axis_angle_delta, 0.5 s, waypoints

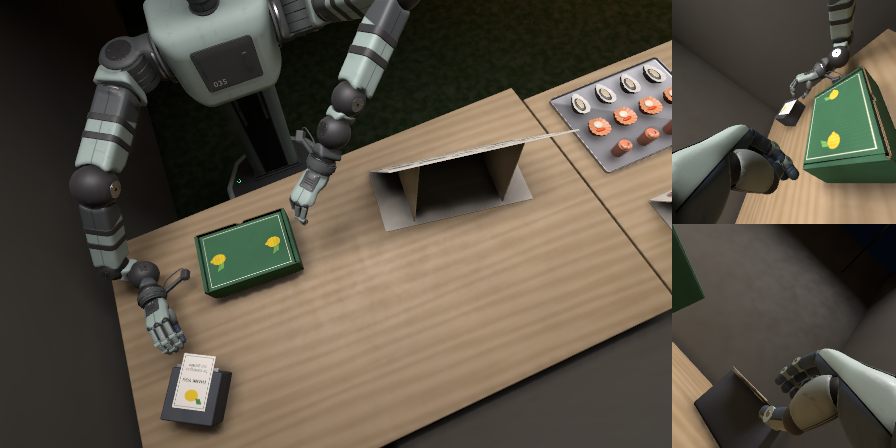R 670 -332 866, 86 19 -47, 46 9 88, 28, tips 13 19 105, 18 59 105, 3 60 106, -10 60 102. L 504 41 954, 16 -21 -97, -59 76 -26, 0, tips 12 -55 93, 17 -31 96, 3 -42 98, -11 -59 102. Base. Camera 863 42 1732, -36 7 -93, 35 93 -6

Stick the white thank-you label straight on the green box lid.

right position: 1.5 0.5 -0.8; rotation: -0.13 0.87 -0.48 0.3; gripper: 2.9; thumb: 0.0 0.0 0.0; index: 0.0 0.0 0.0; middle: 0.0 -0.1 0.0; ring: 0.0 0.0 0.0
left position: 0.0 0.0 0.0; rotation: -0.25 0.82 0.51 0.2; gripper: 6.7; thumb: 0.1 5.6 1.2; index: 0.1 -4.8 0.9; middle: 0.1 -3.8 0.7; ring: 0.0 -2.1 0.0
base: 0.0 0.0 0.0
